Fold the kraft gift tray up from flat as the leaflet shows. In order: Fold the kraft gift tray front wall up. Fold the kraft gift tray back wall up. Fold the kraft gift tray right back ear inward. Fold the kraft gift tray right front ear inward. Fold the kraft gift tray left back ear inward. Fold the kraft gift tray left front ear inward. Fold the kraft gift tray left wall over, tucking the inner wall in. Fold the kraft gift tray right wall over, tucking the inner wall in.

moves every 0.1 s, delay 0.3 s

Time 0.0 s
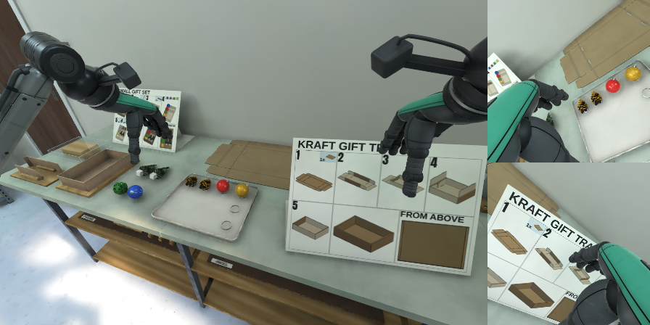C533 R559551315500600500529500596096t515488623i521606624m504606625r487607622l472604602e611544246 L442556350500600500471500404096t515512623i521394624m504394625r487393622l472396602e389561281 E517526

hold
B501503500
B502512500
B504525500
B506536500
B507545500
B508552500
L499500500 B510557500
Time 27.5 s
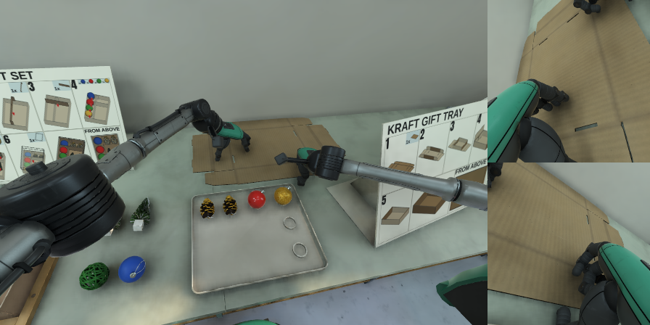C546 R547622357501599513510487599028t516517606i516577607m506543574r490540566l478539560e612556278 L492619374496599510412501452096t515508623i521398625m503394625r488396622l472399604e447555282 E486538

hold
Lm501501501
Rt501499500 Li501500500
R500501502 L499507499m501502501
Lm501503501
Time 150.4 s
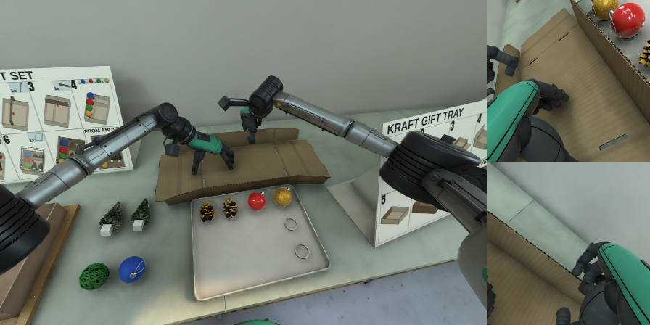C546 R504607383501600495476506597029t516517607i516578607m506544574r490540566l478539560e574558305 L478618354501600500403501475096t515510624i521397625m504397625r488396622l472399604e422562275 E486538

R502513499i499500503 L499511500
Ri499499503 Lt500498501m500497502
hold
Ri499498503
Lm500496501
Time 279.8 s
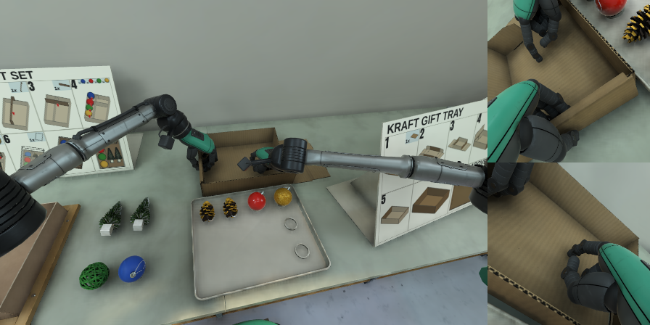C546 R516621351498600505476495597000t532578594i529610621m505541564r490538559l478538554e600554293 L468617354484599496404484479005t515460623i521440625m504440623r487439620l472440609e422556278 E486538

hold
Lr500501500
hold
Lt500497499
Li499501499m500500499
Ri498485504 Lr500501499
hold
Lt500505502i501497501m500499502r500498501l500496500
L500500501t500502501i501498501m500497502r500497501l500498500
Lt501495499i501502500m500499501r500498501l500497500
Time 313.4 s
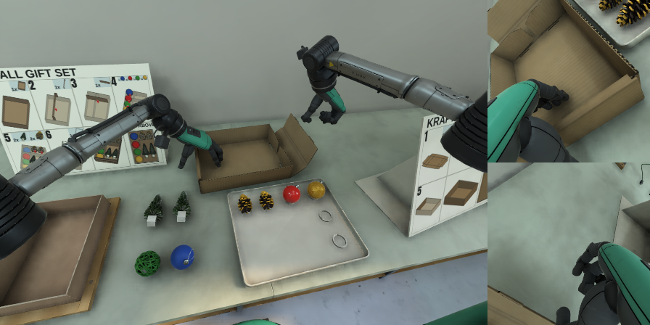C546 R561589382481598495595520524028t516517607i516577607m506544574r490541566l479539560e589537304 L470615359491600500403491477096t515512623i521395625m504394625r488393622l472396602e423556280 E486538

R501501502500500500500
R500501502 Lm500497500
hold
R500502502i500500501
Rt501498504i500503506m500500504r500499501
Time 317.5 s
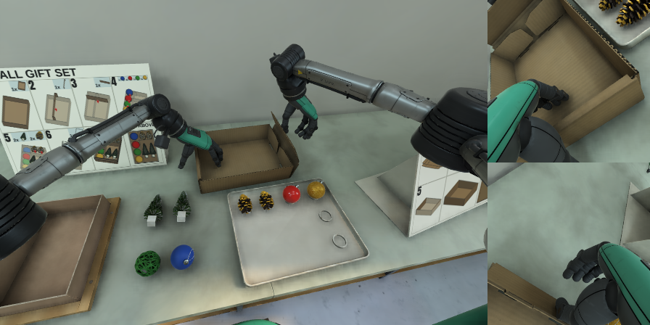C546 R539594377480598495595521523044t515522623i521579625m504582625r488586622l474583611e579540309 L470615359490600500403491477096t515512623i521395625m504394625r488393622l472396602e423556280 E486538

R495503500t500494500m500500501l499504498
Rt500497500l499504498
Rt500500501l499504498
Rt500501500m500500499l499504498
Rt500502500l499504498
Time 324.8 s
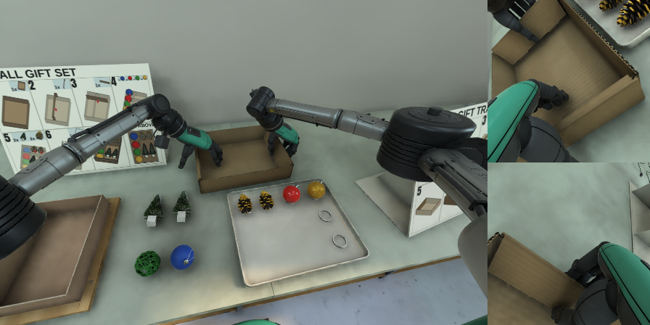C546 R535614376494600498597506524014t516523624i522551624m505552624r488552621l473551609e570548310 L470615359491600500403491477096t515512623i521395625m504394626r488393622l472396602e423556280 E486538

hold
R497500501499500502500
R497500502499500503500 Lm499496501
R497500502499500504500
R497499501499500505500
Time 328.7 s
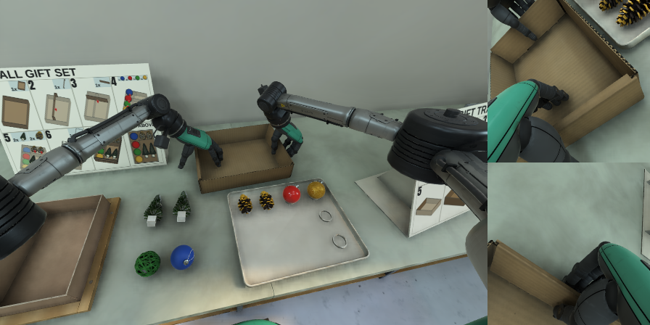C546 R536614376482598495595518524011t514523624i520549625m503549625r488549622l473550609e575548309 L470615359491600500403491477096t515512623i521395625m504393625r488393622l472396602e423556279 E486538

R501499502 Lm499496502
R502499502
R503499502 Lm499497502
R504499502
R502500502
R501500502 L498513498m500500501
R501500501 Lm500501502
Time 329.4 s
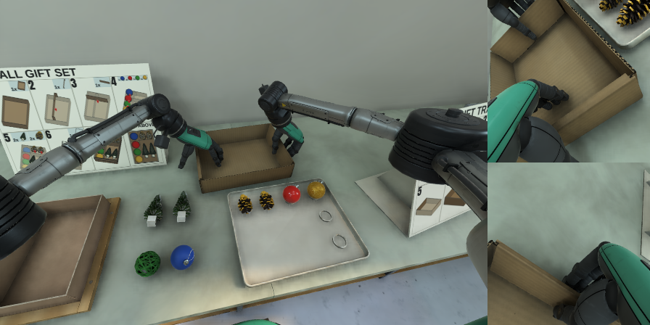C546 R537614377482598495595518524011t514523624i520548624m503549625r488549622l473550609e575547309 L470615359491600500403491477096t515512623i521395625m503390625r488393622l472396602e423556279 E486538

R502499501 Lm500502502
R503499502 Lm501504502
hold
Lm501505502
Lm501507502
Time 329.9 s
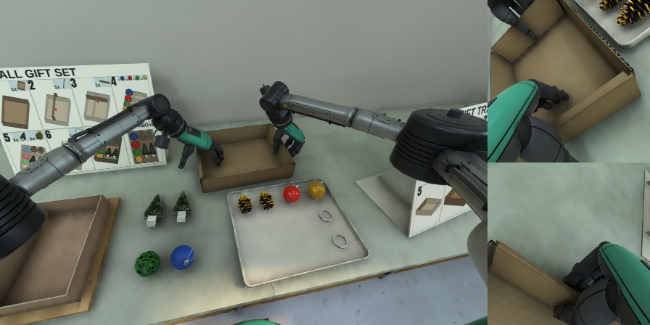C546 R537614377482598495595519524010t514523624i520548624m503548625r488549621l473550609e576548308 L470615359491600500403491477096t515512623i521395625m503389625r488393622l472396602e423556279 E486538

hold
Ri499483491 L497513497m501508503
Lm501509503
L497513497
Rt503533489i499487494m501491496r500499500 Lm501510503
Rt501511498i500495498m501497499 Lm501511503
R501499501t500499500i499500500m501500500r500501500 Lm501512503
R499499501500500500500i498501500m501501500l500502500
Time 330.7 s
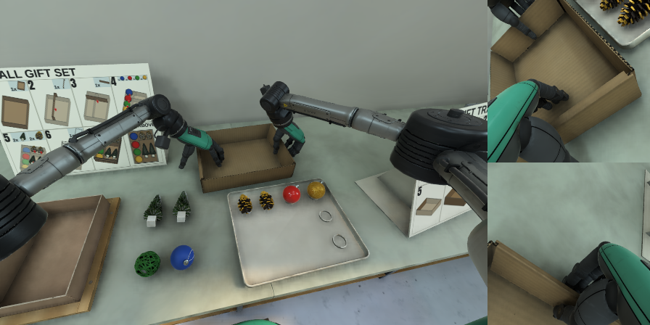C546 R537614377482598495595519524010t514523624i521548624m503548625r488548622l473550609e576547308 L470615359491600500403491477096t515512623i521395625m504390624r488393622l472396602e423556279 E486538

R498499500500500498500t500503499m500500499l500501500 Lm501512504
R497500499500500497500t500503499m500500499l500501500 L496513497m501513504
R496501499500499497500t500500499i500503499m500503499r500504500l500504500
R495502499501499497500t500498499i500515499m500515499r499514500l499512500 L496514497m502514503
R495502499501500496500t501505500i501516500m501513500r500514499l500509500
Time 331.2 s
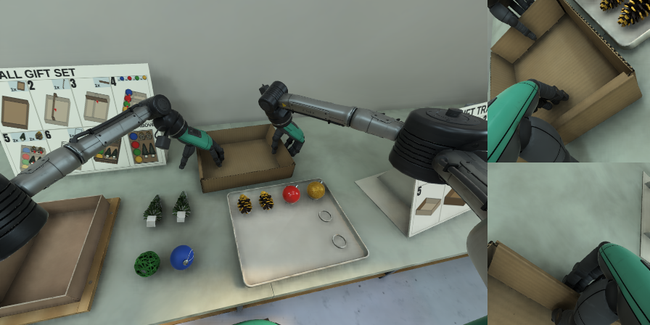C546 R537614377484599495596517524017t514519625i520550625m503550626r487550622l474551609e575547309 L470615359491600500403491477096t515512623i521395625m503391624r488393622l472396602e423556279 E486538

R496503500501500495500t501504500i501515499m501514499r501513499l498512501
R496503501501500495500t501506500i501505500m501506500r501507500l499509500 Lm502514503
R497504501501500495500t501505500i500500501m500502500r500503501
R498504501501500495500m500499501 Lm502515504
R498503501501500496500t501504500
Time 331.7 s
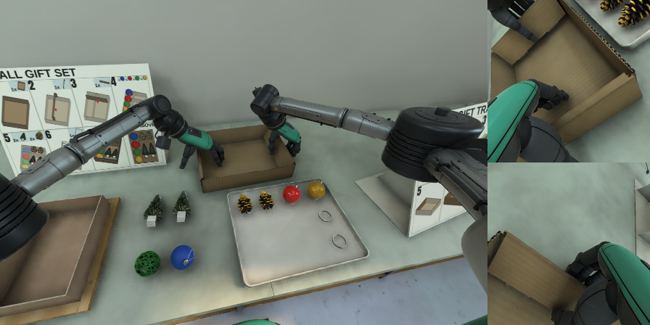C546 R535614376491600497596509525033t515519624i521568624m504567624r488566621l472564609e572547310 L471615359491600500403492477096t515512623i521395625m503392625r488393622l472396602e423556280 E486538

R499503500 Lm502515503
R499502501500500499500 Lm502516503
hold
Rt500502500 Lm503516503
hold
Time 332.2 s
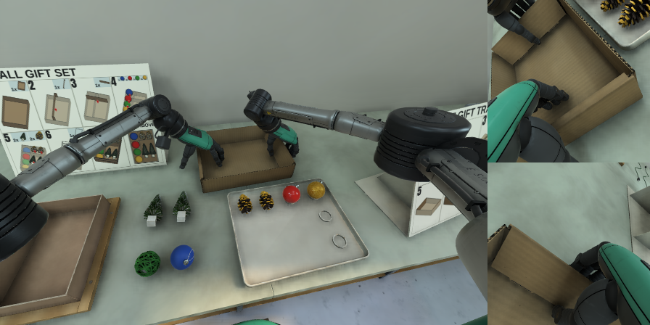C546 R534615376497600499597503525030t516522624i521567625m504567625r487568622l472569609e569548310 L471615359491600500403492477096t515512623i521395625m503392625r488393622l472396602e423556280 E486538

Rt500502500i500497500m500497500r500497500l500497500 Lm503516503
R500501501499500501500t500501500i500495500m500495500r500494500l500495500 Lm503517503
R501501501i500494500m500495500
R501501502499500502500i500494500m500495500r500494500l500495500
R501501502499500503500t500501500i500494500m500495500r500494500l500495500
Ri500498500m500495500r500494500
R500501501500500502500t500503500i500498500m500499500r500494500l500495500 Lm502518503
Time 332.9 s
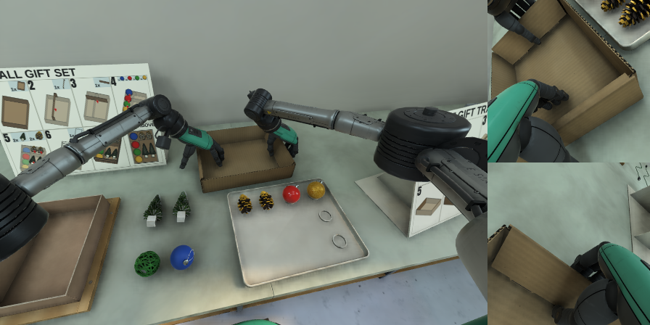C546 R534615376497600498597504525026t515522625i521562626m504563625r487563622l472565609e569548310 L471615359491600500403492476096t515512623i521395625m504392625r488393622l472396602e423556279 E486538

R500501501499500503500t501519496i500492497m500497498r500497499l500495500
R500501501499500503500t503534489i499484493m500493496r501495498
R500501501499500502500t504541483i499479490m501490495r501493497
R500500502500501502500t504536484r501493497
R500499502500501502500t504536484i500478491m501489496l500497500
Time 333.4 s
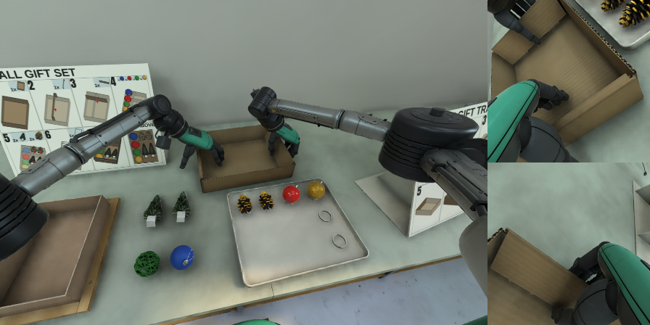C546 R535615376491600497596509525016t515526624i521557625m504558625r487556622l472556609e571548309 L471615359491600500403492476096t515512623i521395625m504394625r488393622l472396602e423556279 E486538

R501499502499500503500t505535484l500496500 Lm501512503
hold
Rt505537483 Lm501511503
Lm501510502
Lm500510502
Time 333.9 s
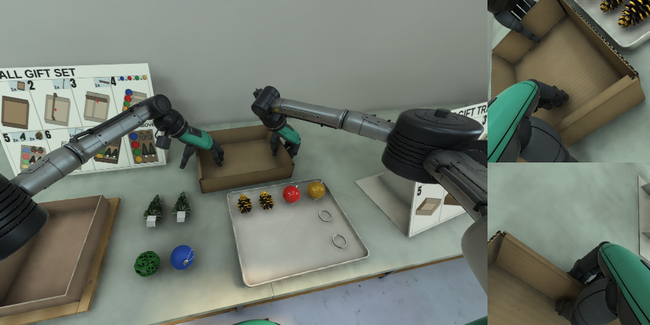C546 R535615376488599496596513525009t515530624i520553625m505554624r488554621l472553609e573548309 L471615359491600500403492477096t515512623i521395625m505397625r488393622l472396602e423556279 E486538

Lm500509503
Lm500508503
Lm500507503
hold
Lm500506503
R498500501
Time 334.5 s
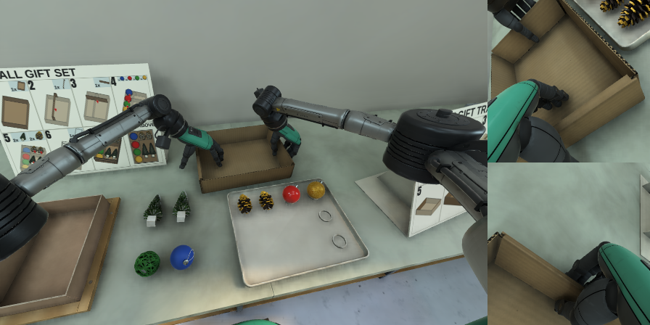C546 R535615376487599496596513525008t515530624i521553625m505553624r488553621l472552609e573548309 L470615359491600500403491477096t515512623i521395625m505397626r488393622l472396602e423556279 E486538

Lm500505502
Rt505537482m499492496l501498499
Lm500504502
L495514498
hold
R498500500500500499500 Lm499503503
R498500500500501497500
R498500501500501497500 Lm499503502
R498499501500500497500 Lm499502502
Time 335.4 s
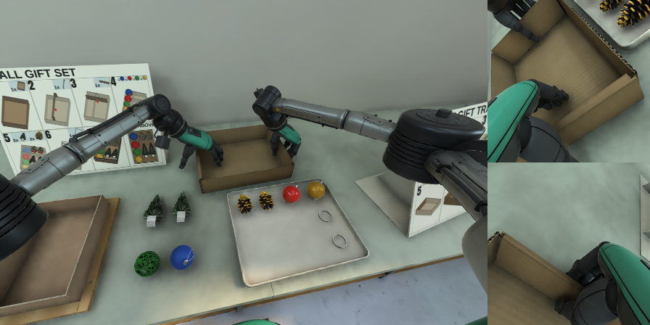C546 R535615376487599496596513525008t515530624i521553625m503553624r488553621l472551608e573548309 L470615359491600500403491477096t515512623i521395625m505396625r488393622l472396602e423556280 E486538

R497499501501500496500
R497499501501501496500 Lm498502502
R497499501500501496500 L496514498
R498499501500500496500 Lm498501502
R498499501501500496500
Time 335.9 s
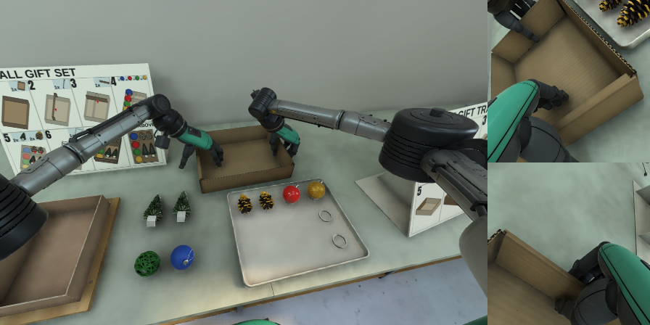C546 R535615376494600498597506525007t515531624i521553625m503553624r488553621l472552609e570548310 L470615359491600500403491477096t515512623i521395625m505395626r488393622l472396602e423556279 E486538

R498499501501501497500
R498499501500501497500 Lm498500502
Rt505534484
hold
Lm498500501
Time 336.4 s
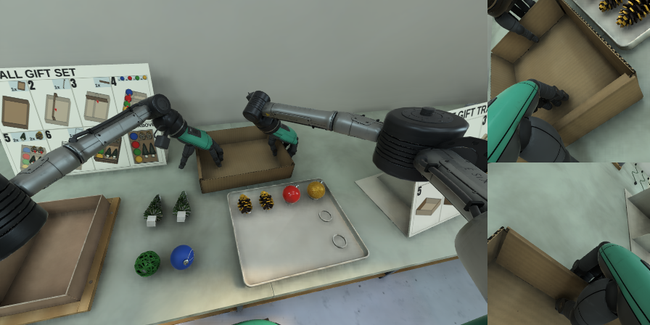C546 R535615376501600500597499525006t515532623i521553625m503553624r488553621l472552609e568548310 L470615359491600500403491477096t515512623i521395625m504395626r488393622l472396602e423556280 E486538

hold
Lm498499501
R498499501500501499500 L497513498
R498500501500501498500
R498500501500501497500 L497513499
R498500500501501497500 L497513499497500505500m499499502
R497500500501501496500
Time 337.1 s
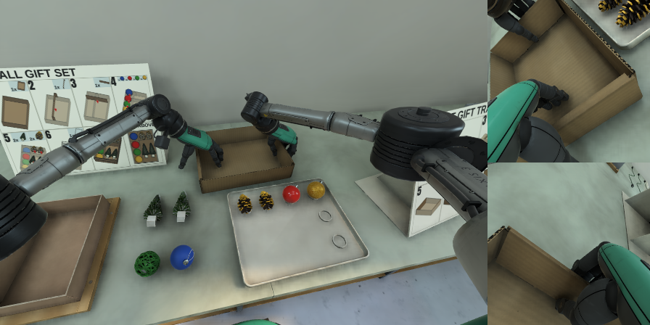C546 R535615376503600500597497525006t515532623i521553625m503553624r488554621l472553609e567548310 L470615359491600500403491477096t515512623i521395625m504394625r488393622l472396602e423556279 E486538

R497500500500501495500
R497501501500501495500 Lm499499502
R497501501501501495500 Lm499498502
R497501501501501496500t504533485l502495498
R498501501501501496500
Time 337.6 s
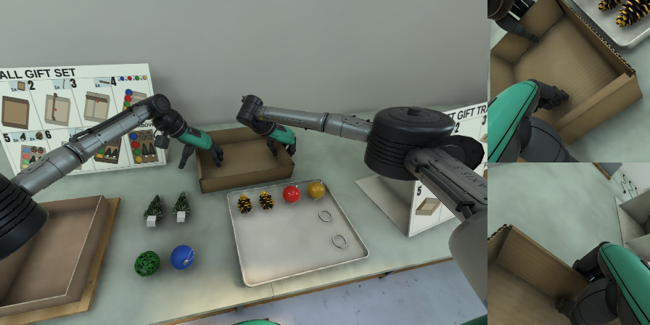C546 R535615376510599502596490525005t515533623i521553625m503553624r488554621l472554609e564548311 L470615359491600499403491478096t515512623i521395625m504394625r488393622l472396602e423556280 E486538

hold
R498501500
hold
hold
R498501501500501498500
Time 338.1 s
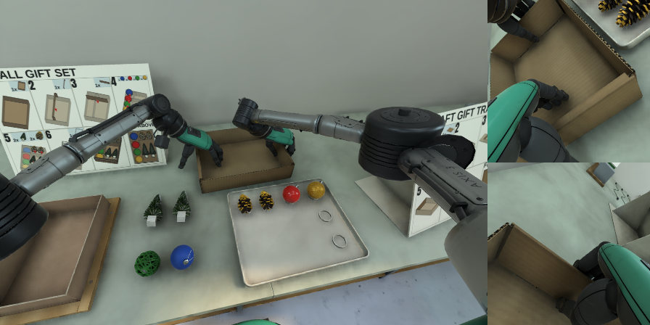C546 R535615376515599504596485525005t515533623i521553625m503553624r488554621l472554609e562549311 L470615359491600500403491477096t515512623i521395625m504394626r488393622l472396602e423556280 E486538

R497502501500501497500 Lm498498501
R497502500500501496500
R498502500501501496500 Lm499497501
R497502500501501496500
R497502500500501495500
R497503500500502496500
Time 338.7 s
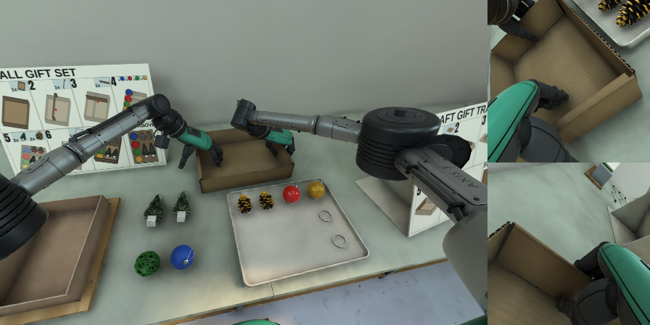C546 R535615376518598504595481525004t515534623i521553625m503553624r488554621l472554609e561549311 L470615359491600500403491477096t515512623i521395625m504394625r488393622l472396602e423556280 E486538

R497503501501502496500
Rt504530486l502492497
hold
hold
R500502502500500500500
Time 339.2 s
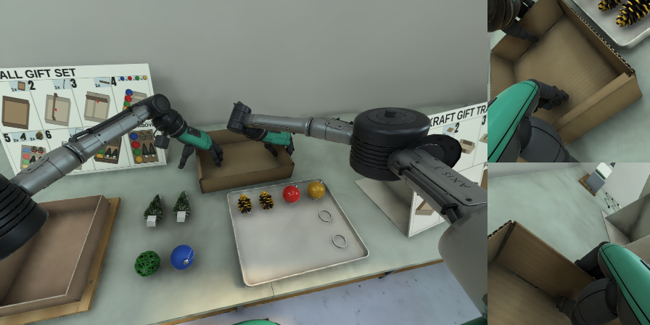C546 R535615376525597506594474524004t515534623i521553625m503554625r488554621l472556610e557550311 L470615359491600500403491477096t515512623i521395625m504394625r488393622l472396602e423556280 E486538

hold
hold
hold
Rt502519493i499488494m501496498r500498499l501496499
R498502501499502498500t500503499i500498499m500499500r500499500l500499500
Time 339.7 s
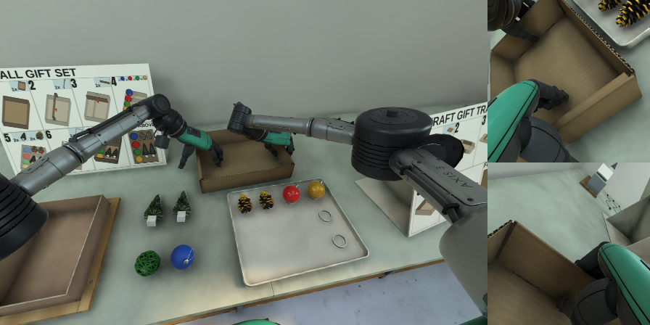C546 R535615376524597507593475526004t515534623i521553625m503553624r488554621l472555610e559549312 L470615359491600500403491477096t515512623i521395625m504393625r488393622l472396602e423556280 E486538

R498503501t500499500i501500500m499500500r501500500l500500499
Rt500501500i500499500m500499500r500499500l500499499
Rt501500500i500499500m500500499r500500499l500500499 Lm499498501
Rt500499500i499500499m501501499r500501499
hold
Rt501499500l501499500 L498513499
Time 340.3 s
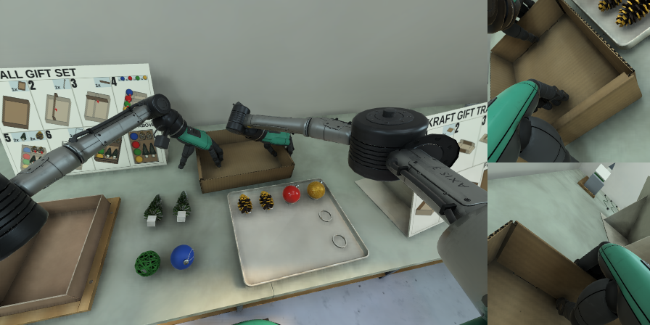C546 R535615376525597506593474525008t514532623i521555626m502555626r488555622l472557610e557550312 L470615359491600500403491477096t515512623i521395625m504393625r488393622l472396602e423556280 E486538

Rt501500501i500498499m501499500l501498500
Rt501506499i500494498m501497499
Rt502514497i500490497m501495498r500499500l500497499
Rt502519495i499488496m501494498r500498499l500496499
Rt502517495i499490496m500495498
Rt502513496i499491497l501497499 Lm499499501
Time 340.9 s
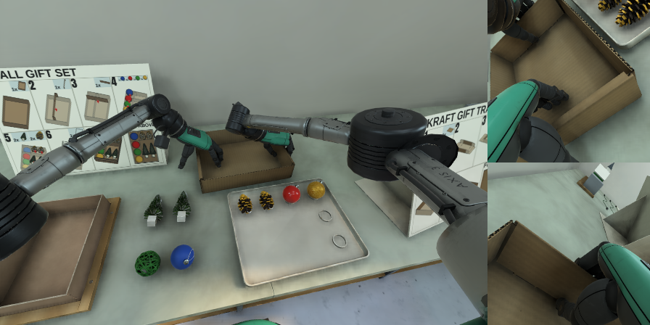C546 R534615376525597506593474524008t515532623i521556625m504556625r488557621l472558610e557550312 L470615359491600500403491477096t515512623i521395625m504393625r488393622l472396602e423556280 E486538

Rt501507498i500494498m500497499r500500501
Rt501504499i500496499m500498499r500500501l501498500
Rt500501500i500499500m500499500r500500499l500499500
R500504501t500499500i500501500m500501500r500501499l500501500 Lm499500502
Rt500499500m500502500r500502499l500502500
Rt500499500i500501500
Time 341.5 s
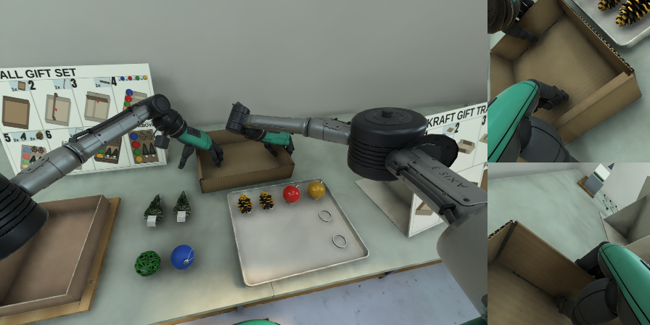C546 R534615376525597506593474525006t515534623i521555626m504556625r488557622l472558610e557550312 L470615359491600499403491477096t515512623i521395625m504393625r488393622l472396602e423556280 E486538

Ri500500499r500501500
hold
Rt500498500
R501504501l499500499 Lm499501502
Ri499499500
Rt500496501i499501500m500502500r500502500l499502499
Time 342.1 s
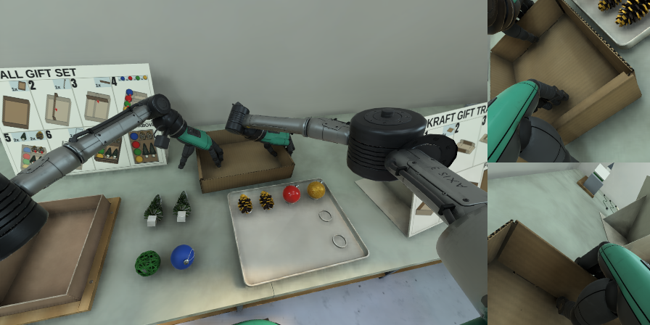C546 R534615376526597506593474524009t515534623i521557625m504558625r488559621l472560610e557550312 L470615359491600500403491477096t515512623i521395625m504393625r488393622l472396602e423556280 E486538

Rt500495501
Ri500501500l500501500
Rt500495501
Lm499501502
Rt499495501
hold
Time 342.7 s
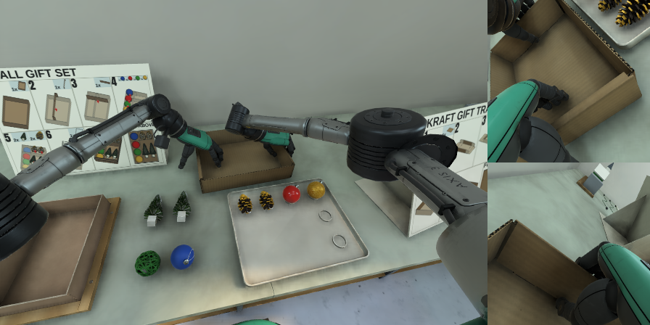C546 R534615376526597506593474524012t515532623i520558625m504560625r488561621l471562609e557550312 L470615359491600500403491477096t515512623i521395625m504393625r488393622l472396602e423556280 E486538

R501505502
Rt499495502 Lm499501502
hold
hold
R501503502499501501500t500493501i500501500l500501500 Lm499502502
R501502503499501502500t500492501i500502500m500501500r500501500l500502500
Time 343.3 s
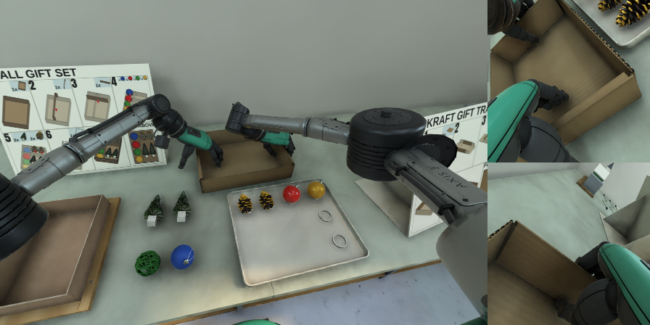C546 R534615376526597506593474524012t515532623i520558625m504560625r488561621l471562609e557550312 L470615359491600500403491477096t515512623i521395625m504393625r488393622l472396602e423556280 E486538

R501500504499500505500
R501499506498500507500
R501500509497500508500
R501501511497500510500t501502500
R500502512497500510500t502504500 Lm500502502
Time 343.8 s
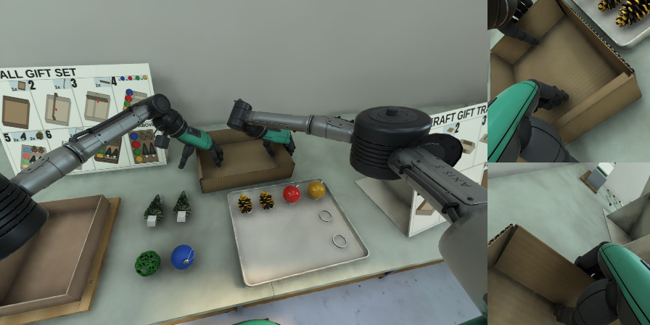C546 R534614377520598505595479524021t514524624i520560625m504560625r488562621l471564609e558549312 L470615359491600500403491478096t515512623i521395625m504393625r488393622l472396602e423556280 E486538

R500502513498500510500t502506499
R499503514498500510500t502507499
R500503516497500510500t502507499
R499503516497500510500t502507499
R498502514498500508500
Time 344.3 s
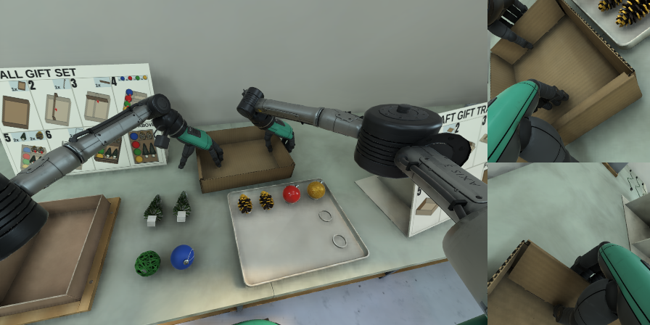C546 R533614383500600500597500524021t514525624i520560625m504561625r488562621l471564609e560548312 L470615359491600500403491477096t515512623i521395625m504393625r488393622l472396602e423556280 E486538

R499502511499500505500t501506498
R500501508499500503500
R500501505t501505498
R500501503500500501500 Lm499502501
hold
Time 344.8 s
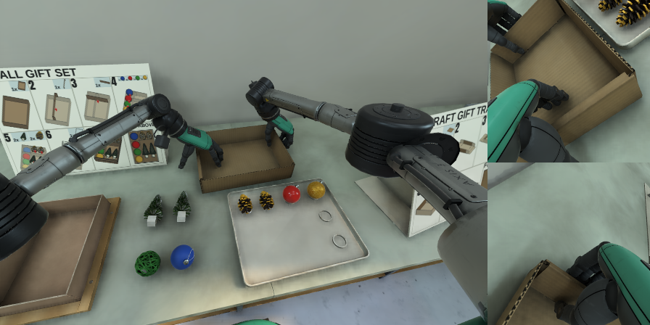C546 R532615388487599496596513524016t515529623i520560625m504561625r488562621l471564609e557548312 L470615359491600500403491477096t515512623i521395625m504393625r488393622l472396602e423556280 E486538

Rt501499501i501498500m500497500r500499501l501496500
Rt500497502i501496500m500495500r500497501l501494500
Rt500497501i501496500m500495500r500496500l501494500 L497513498m499502502
Ri500495500m500494499r500495500l500495500
Ri500495500m500500499r500495500l500495500 L497513499
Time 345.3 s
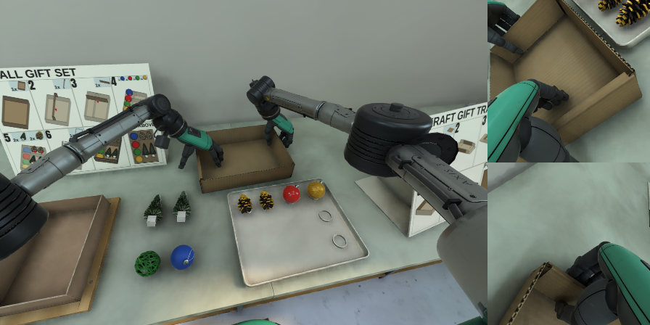C546 R532615389486599496596514524016t515527624i521559625m504558626r488561622l472560609e557548312 L470615359491600499403491477096t515512623i521395625m504394625r488393622l472396602e423556280 E486538

Rt502518496i500494497m501496498r500493500
Rt503533489i499487494m501493496 Lm499502503
Rt505541482i499481490m501489495r501494497
Rt504534484m501489495r501491496
Rt504533484i500479490m501487494l500498500
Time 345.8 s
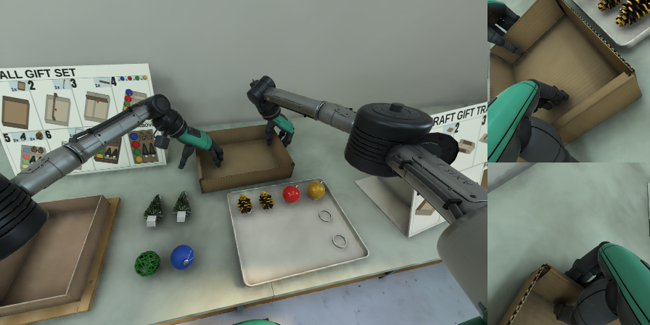C546 R532615389486599496596514524008t515532623i521555625m504555625r487554622l472554609e557548312 L470615359491600500403491478096t515512623i521395625m504394625r488393622l472396602e423556280 E486538

Rr501492497
Rm500488495l500498500 Lm499501502
Ri499481491m499489495
L497510498
L497505498
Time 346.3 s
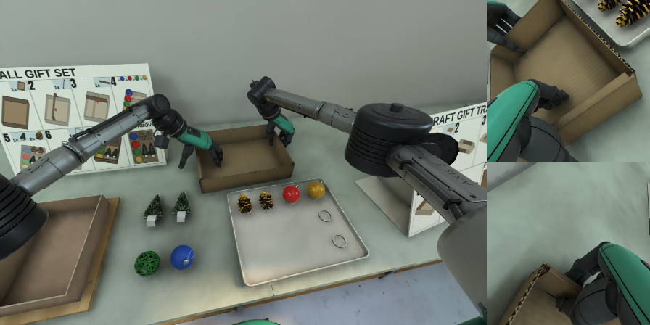C546 R532615388487599496596514525003t516534623i522552624m506553624r487552622l473552609e557548312 L470615359491600500403491478096t515512623i521395625m504394625r488393622l472396602e423556280 E486538

L498495499498499503500
L499483500498499501500t500499500i499500500m500503501r500501500l500501500
L502471502499500498500i499500500m501501499
Rt503534483m501492496r501495498 L506467501501500496500t500495501i500501500m501500498r500501500
L510469500501500494500t500496501i501504501m501503499r500504500l500502501
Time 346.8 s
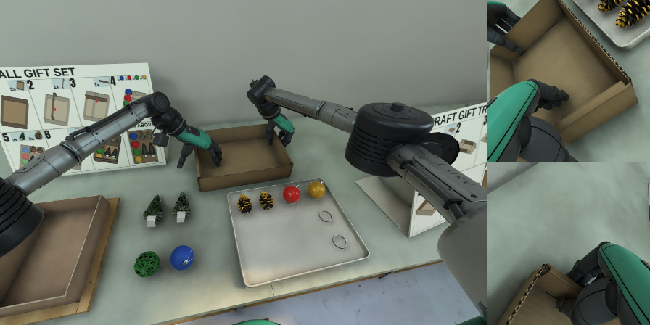C546 R530619390487599496596514525003t516534623i519552624m504552624r487551621l472551609e556552313 L468617360490599498403490476096t515512623i521395625m503394627r488393622l472396602e422559280 E486538

L512474499501500492500t500496501i501504501m500504499r500505500l500503502
L517478497502500490500t500493501i500506501m500509500r500510500l500507504
L521481495503500489500t500493500i500506500m500511500r500506500l500508504e492502496
Rt501534483i500481490r501495498 L524486494503500488500t500489500i500510500m500512500r500509500l500504502
L525491495502500488500t500489500i500510500m500511500r500511500l500506503
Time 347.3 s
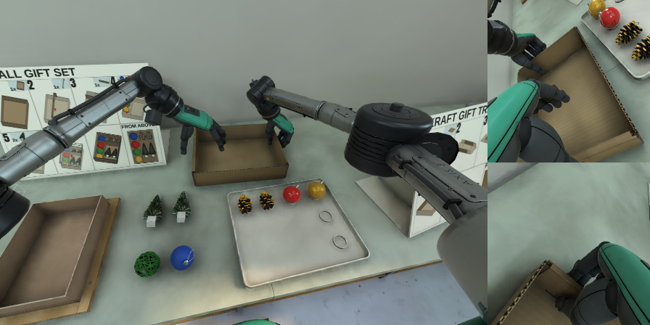C546 R531619390487599496596514525003t516534623i519552624m504552624r487550621l472551609e556552313 L475600360503600501403503476090t515506624i521401626m504400625r488401622l472400605e419556280 E486538

L524497495502500488500t500488500i500510500m500511500r500512500l500510502
L523501494503500488500t500495500i500510500m500505500r500510500l500510502
L522503493503499487500t500493500i500510500m500505500r500505500l500507500
L522503494503499487500t500496500i500504500m500505500r500505500l500505500
L522504494503499487500t500491500i500505500m500505500r500505500l500505500
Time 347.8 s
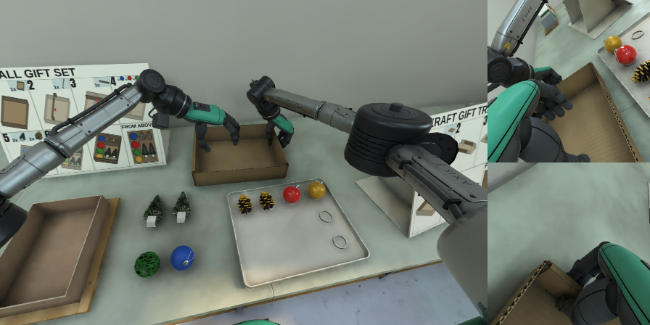C546 R531619390487599496596514525003t516534623i520552624m504552624r487549621l472551609e556552313 L489595357525597506406526477058t515490625i521416626m504418625r488417622l472414609e417562277 E486538

L523507493503499487500t500496500i500506500m500505500r500505500l500506500
L521509494503500488500t500496500m500505500r500505500l500506500
Rt500534483r501494497 L518511495503500489500t500496500i500505500m500505500r500505500l500505500
L513509496503499491500m500504500r500504500e505514493
L509506497502499494500t500498500i500503500m500501500
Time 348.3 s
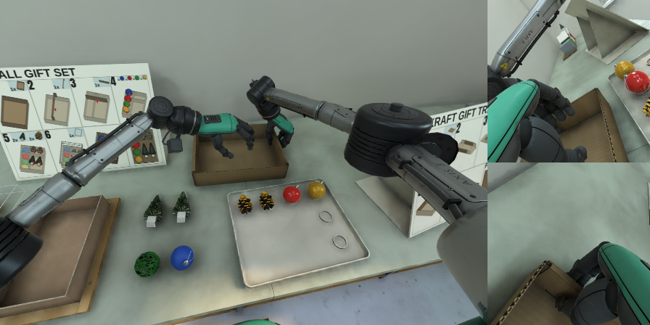C546 R531619390487599496596514525003t516534623i520552624m504552624r487549621l472551609e556552313 L502598354547588512415548478041t515482625i521426626m504425625r488424622l473423609e419573273 E486538

Lt500491498i500505498m500503499
L502501499t500498500i500500499m500501500
Li500498500
hold
hold
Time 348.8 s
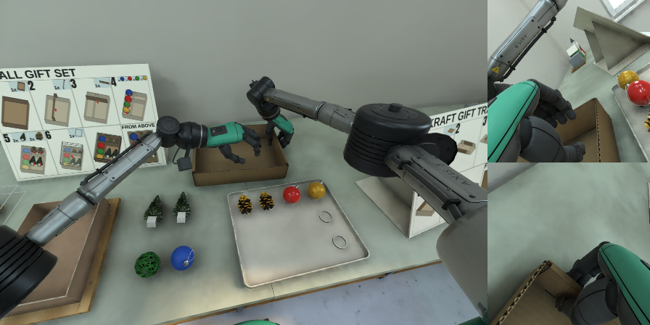C546 R531619391487599496596514525003t516534623i520552624m504552624r487549621l472551609e556552313 L506601353555582515420557479028t515474624i521432625m504430625r488428622l473426609e421578271 E486538

Lt500501500
hold
Rt499534483r502494497 L500500500
hold
L501500500
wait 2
L503500500
L506500500500501500500
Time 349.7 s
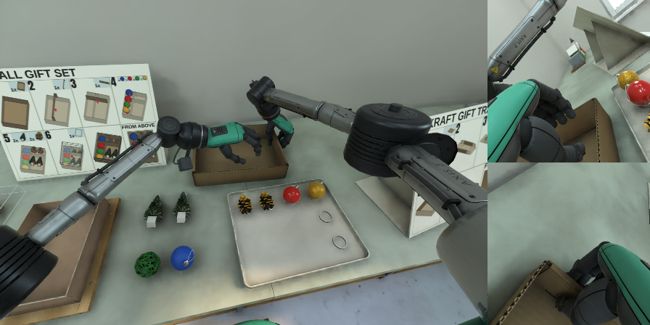C546 R531619390487599496596514525003t516534623i520552624m504552624r488549621l472551609e556552313 L507601353555582514420557479033t515478625i521429625m504429625r488428622l473426609e421578271 E486538

L512500501
L518501501500501499500
L522502500
Rt498534483m500493496 L523504500500501500500
L523505502
